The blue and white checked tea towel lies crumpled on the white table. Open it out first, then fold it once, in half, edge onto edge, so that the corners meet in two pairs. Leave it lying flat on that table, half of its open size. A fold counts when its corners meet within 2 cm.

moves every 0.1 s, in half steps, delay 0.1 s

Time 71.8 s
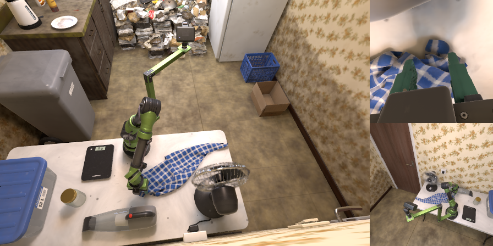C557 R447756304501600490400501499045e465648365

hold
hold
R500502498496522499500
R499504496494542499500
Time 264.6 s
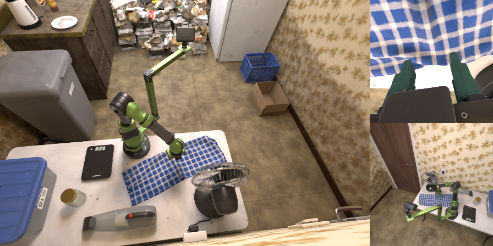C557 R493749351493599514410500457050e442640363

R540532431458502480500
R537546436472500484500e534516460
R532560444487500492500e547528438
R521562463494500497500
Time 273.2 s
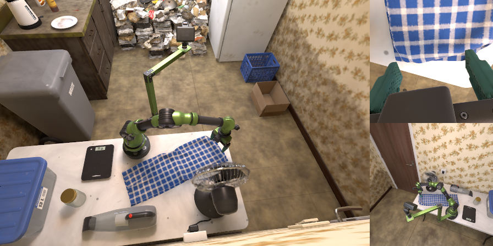C557 R561741371494600497440499580090e490668365

hold
R502498500500500498500
R500500500
R500502502500502498482
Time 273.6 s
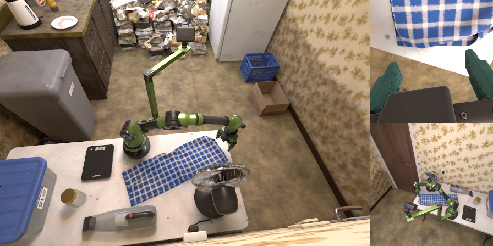C557 R565741372495600497440500580090e492670365

R492512513500518498500
R484524526502534498464
R481530534502540498500e490488501
R479530535500542498460e492488501
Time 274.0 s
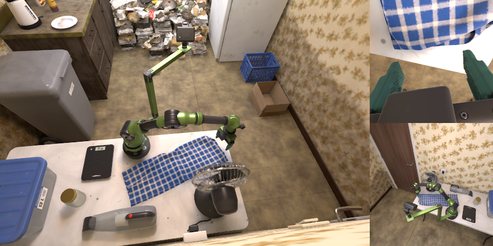C557 R563745375496600498454500589070e490668366

R479530534501542496473e491488507
R481530534503542496469
R481530534502542498500
R479532534500540498478e494488529
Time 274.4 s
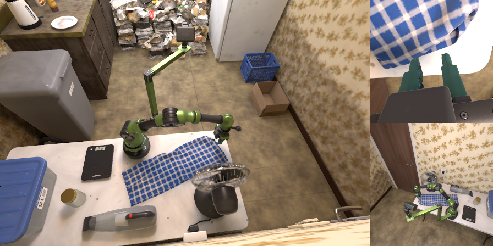C557 R559751383498600500483499599018e489666368

R482532530500536498500e491484563
R487528522502534498500e492488588
R492528517502526498500e496496576
R494536511500512498500e504508545
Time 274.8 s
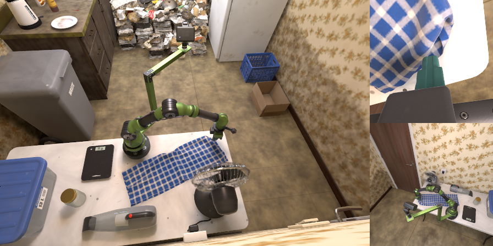C557 R555757388499600501507499600000e487663379

R495544505e511516522
R500546502e514518512
R500540500500500500500e515518510
R500530500e509514509
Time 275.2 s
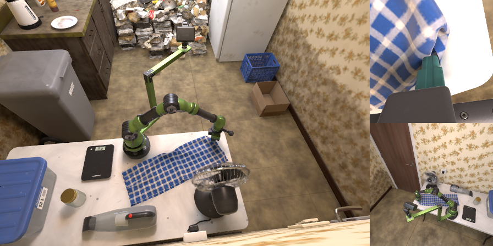C557 R555766389500600501512499599000e489666386

R500518502500500500515e505508511
R500508512e502506514
R502504518500500500530e500504514
R501504520e500504512
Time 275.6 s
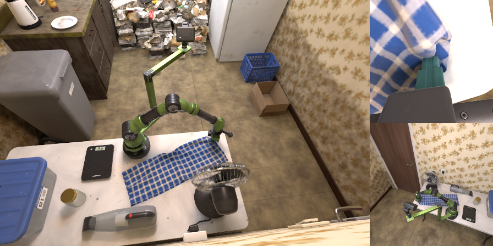C557 R555769390500600501512499599000e490668388

R502504518500500500540
R500504516500500500530
R500504516500500500531
R502504516
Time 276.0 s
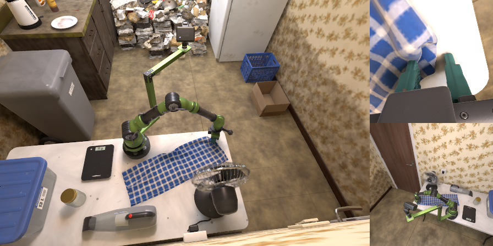C557 R555769394501600501513499599043e490669390

R500504512
hold
R500484502
R500448500
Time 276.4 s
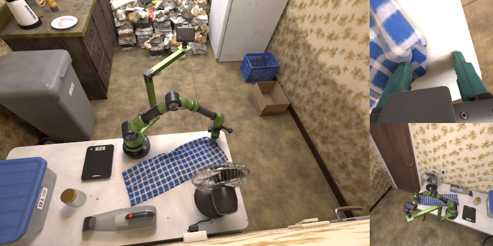C557 R556769397501600501513499599060e490669392

R503424492502494500507
R507426481500484502500
R511440465499472504519
R512450453499462506500
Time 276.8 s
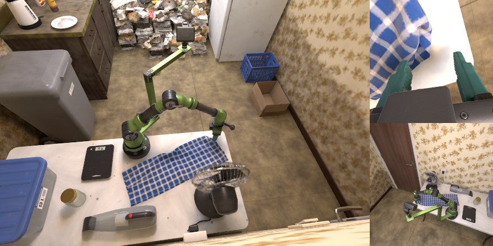C557 R556756395500600501507499600064e487664390

R514456445497458506512
R516460446497458506500
R512470457499466504500
R505486478
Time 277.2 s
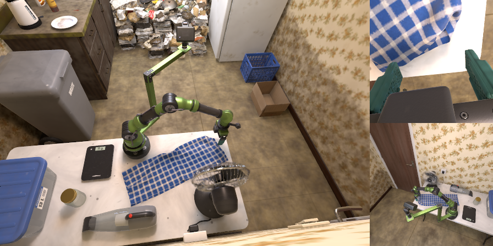C557 R559746384496600499478500598090e488664384

hold
hold
hold
hold
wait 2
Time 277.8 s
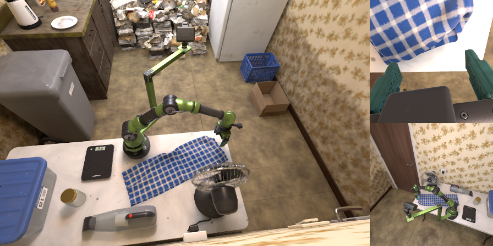C557 R560745382495600499471500596090e488664383

R499514510500506498484
R497528520501512496468
R496534526501516496500
R497534524501516496460
R497534524501516496500
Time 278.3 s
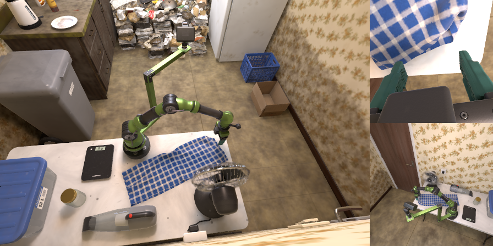C557 R559749385497600500478500598068e488665384

R497530522501514496500
R498518514
R499506506500504498500
hold
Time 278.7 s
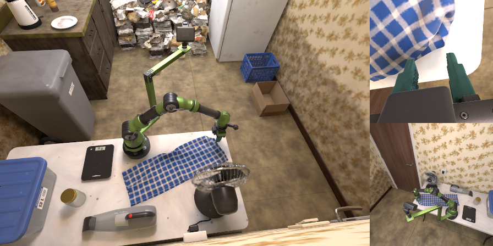C557 R559755389500600500488500599042e488665387

R500500500500500500500
R500500500500492500500
R498502498500462500500
R494502497500430500500
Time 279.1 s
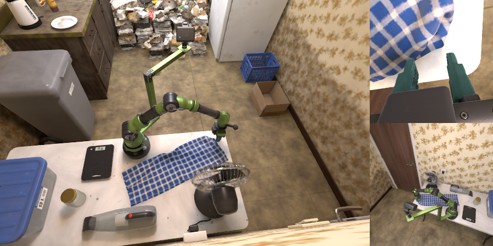C557 R559755389500600500483500599042e488665386

R495502495500412500500
R494500497500410500500
R494500497500410500500
R494502497500410500500
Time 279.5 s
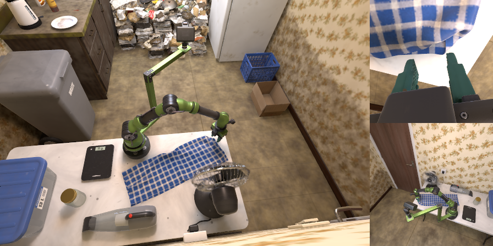C557 R557756389500600500428500570042e488664382

R497502495500410500500
R497502495500410500500
R494502497500408500500
R494502497500408500500
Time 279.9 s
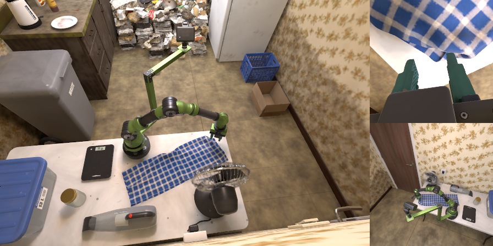C557 R557756388500600500401500510042e488664377

R494502497500410500500
R494506497500416500500
R496522499500446500500
R498540500
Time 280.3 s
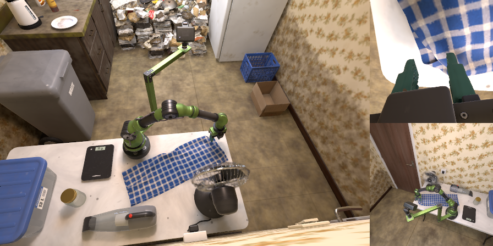C557 R555757387500600500413500450042e488664374

R500548500
R500548500
R500536500
R498524500500500500486
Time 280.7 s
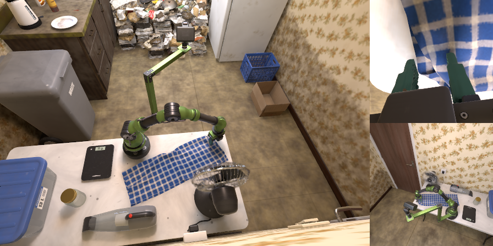C557 R555767387500600500415500447042e491668374

R495510495
R489504492500500500490
R487500492500500500490
R487500492500500500490
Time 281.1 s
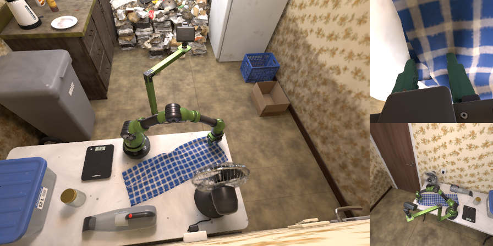C557 R554769386500600500415500447030e491667373

R491500495500500500490
R496500497500500500490
R500500500500500500490
R500500500500500500490
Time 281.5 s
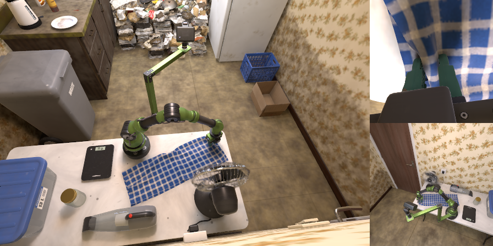C557 R552769385500600500415500447022e490667373

R500500500500500500490
R500500500500500500490
hold
R500500500500500500493
R500500500500500500493
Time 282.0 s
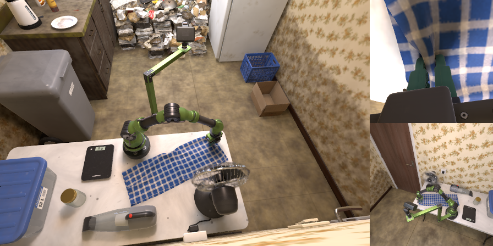C557 R552769385500600500415500447014e490667373

R500500500500500500493
R500500500500500500494
R502496500500500500494
R503482496500500500494
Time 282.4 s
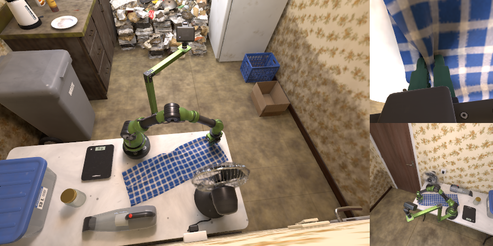C557 R552769385500600500415500447011e490667373

R505466493500500500494
R505458491500500500495
R505460493500500500495
R503474496500500500495
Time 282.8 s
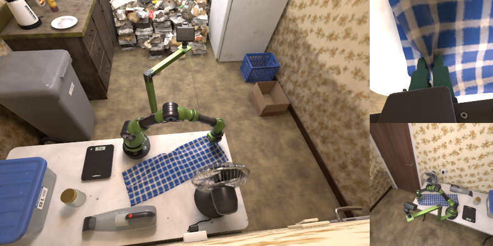C557 R553762384500600500415500447010e488664372

hold
hold
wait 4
R503484492
R508466483
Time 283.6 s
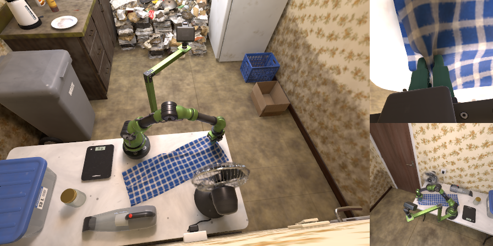C557 R553760384500600500415500447010e487663372

R513458478e492494485
R513462478
R515464478
R515468478
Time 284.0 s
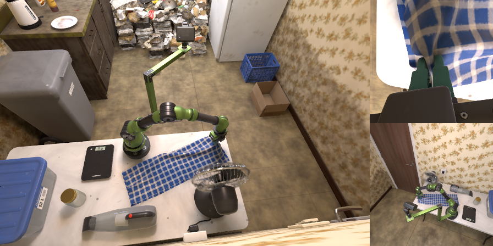C557 R556752380500600500415500447010e486662370

R510480485
hold
hold
hold
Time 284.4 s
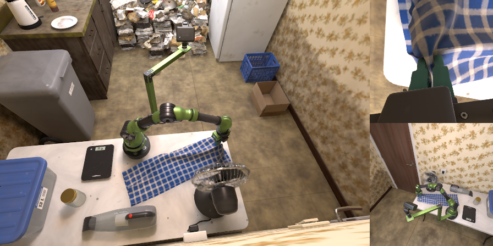C557 R558748377500600500415500447010e486662369

hold
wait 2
R506496503500516500500
R509494505500530500500
R509494507500534500500
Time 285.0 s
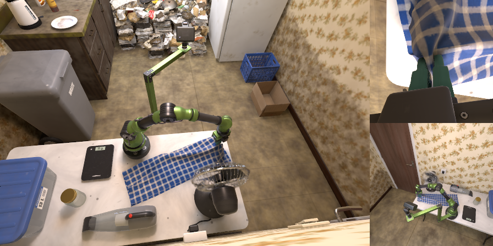C557 R559747377500600500410500457010e486663370

R509494505500534500500
R511492506500536500500
R511492508500536500500
R509492507500534500500
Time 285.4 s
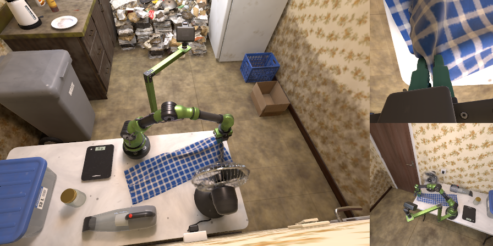C557 R561746378500600500402500478010e487663372

R509494507500532500500
R506496503500520500500
hold
R500500500500502498500
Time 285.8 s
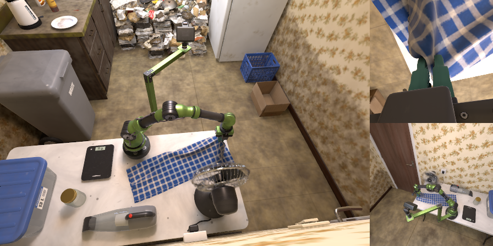C557 R562745379500600500400500496010e488664374

hold
R500500500500500500500
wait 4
R496514501500486500500
R492530503500472500500
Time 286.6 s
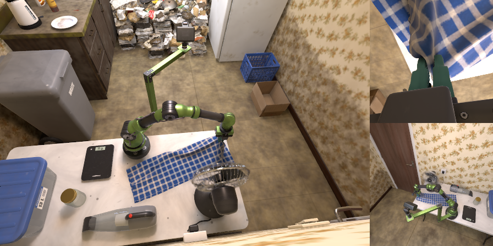C557 R562745379500600500400500496010e488664374

R488540502500466500500
R488542502500468500500
R486544500500474500500
R484542500500480500500
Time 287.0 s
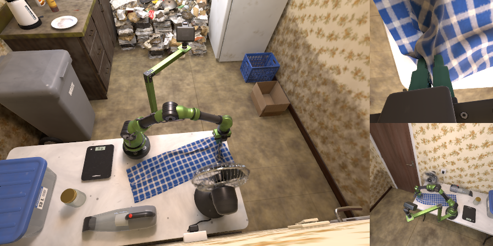C557 R560752380500600500403500475010e488665372

R482542500500484500500
R482542498500486500500
R482542498500486500500
R484538498500486500520
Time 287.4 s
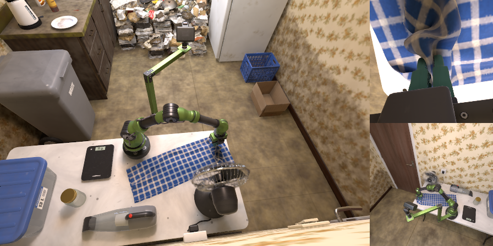C557 R556763380500600500408500461010e489666371

R490524501
hold
hold
R500492500
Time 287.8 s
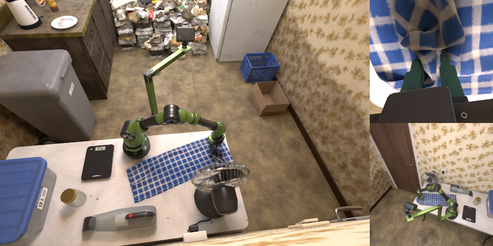C557 R554767380500600500410500457030e490666370

R500458500
R502422500500500500508
R508416501500508500500
R514430504500518500513
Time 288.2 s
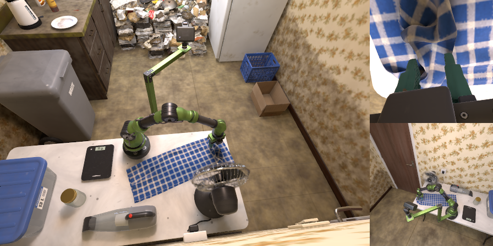C557 R554756380500600500410500457038e485662371

R517446506500526500500
R521456507500532502513
R524460505500534502500
R525462507500534500513
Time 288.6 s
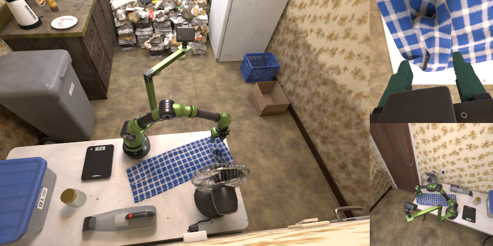C557 R558746381500600500404500473064e485661373

R525462507500534500500
R523462509500534500514
R523460507500536500500
R523464507500532500500
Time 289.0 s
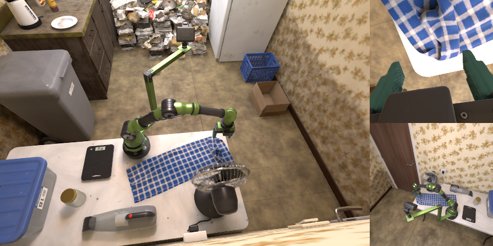C557 R563736383500600500400500502091e488664377

R516478504500520500500
hold
hold
hold
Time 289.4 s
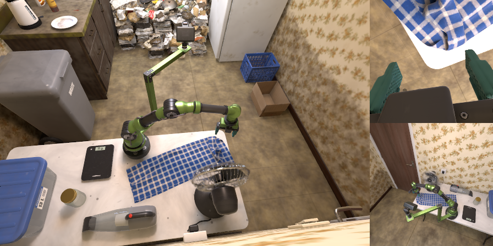C557 R566732383500600500401500514091e489665378

hold
hold
R501500496
hold
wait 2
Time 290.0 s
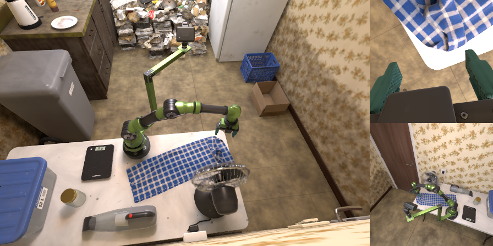C557 R566732383500600500401500514091e489665377

R501508508500526500500
R502518514500550500500
R504524519500560500500
R504524519500562500500e505506509
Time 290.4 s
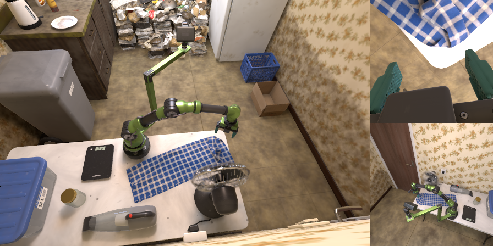C557 R566735385500600500407500537091e490666379

R502524518500562500500
R502524516500562500500
R504522519500560500500
R504520517500556500500
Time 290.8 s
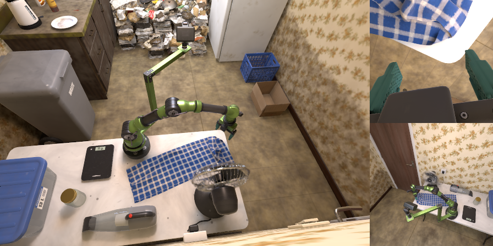C557 R567740389500600500433500574091e491667382

R503512510500536500500
R500506502
hold
hold
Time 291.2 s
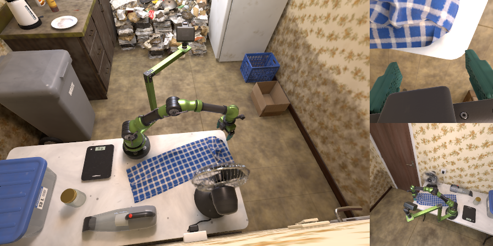C557 R567742390500600500450500587091e492669384

R499510496500508500481
R497524492500514500463
R495530489502516500500
R495528489502518500460
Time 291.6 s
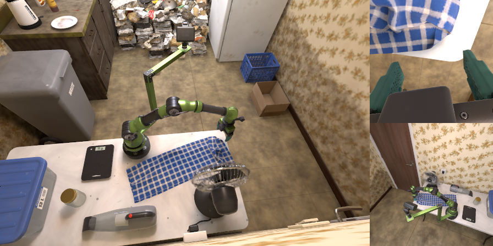C557 R567746389500600501457499590071e492669384

R495528489500518500465
R495528489500516500461
R495528489502516500500
R495528489502518500473
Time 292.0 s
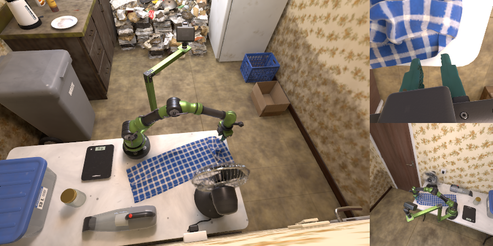C557 R566752387499600501469498595017e492670383

R497530492500518500500
R497530492500514500500
R497536495500508500500
R499544496
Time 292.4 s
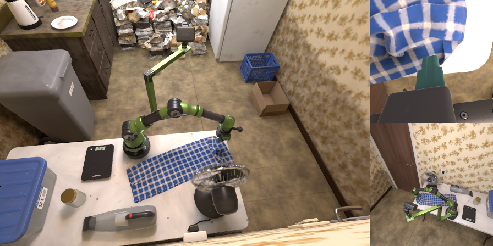C557 R565758385500600502479498598000e493671383

R500548498
R500544500
R500534500
R500522502500500500515
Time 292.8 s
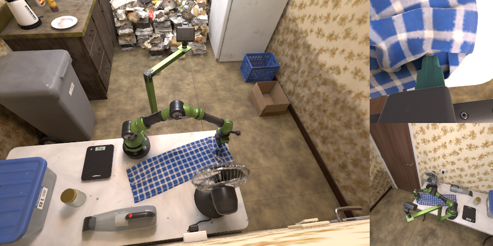C557 R565768385499600502479498598000e496675383

R499512508
R498504514500500500530
R496502518
R496502518500500500535
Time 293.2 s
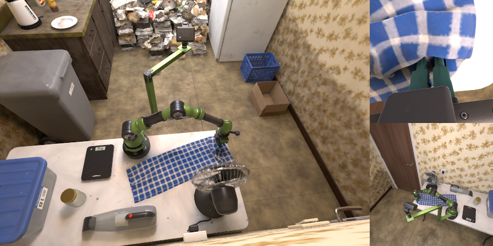C557 R565770387499600502479498598018e496676384

R496502518
R496502518500500500521
R496502518
R495502520502500500517
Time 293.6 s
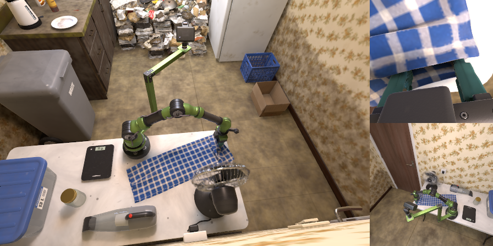C557 R564770390500600501479499598059e496675386

R495502520
R496502518
R496502512
R497496506
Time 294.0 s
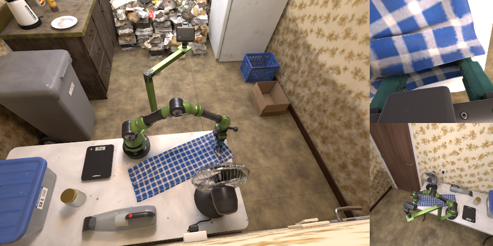C557 R563769394500600502480498598074e495675387

R498464502
R502428500500498500505
R510410497498492500500
R519412495498484500515
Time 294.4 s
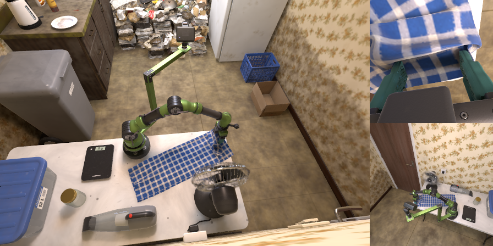C557 R564757394500600501477499597075e492670387

R532416490498474500500
R538426489498470500500
R525456491498478500500
hold
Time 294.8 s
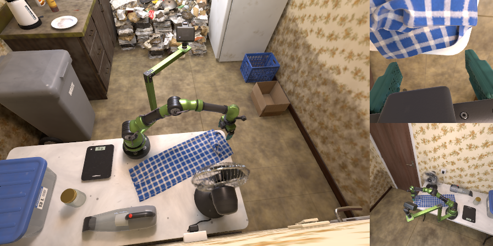C557 R570742392500600500460500592090e493672386

hold
hold
R500500500
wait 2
R488518527500500500488
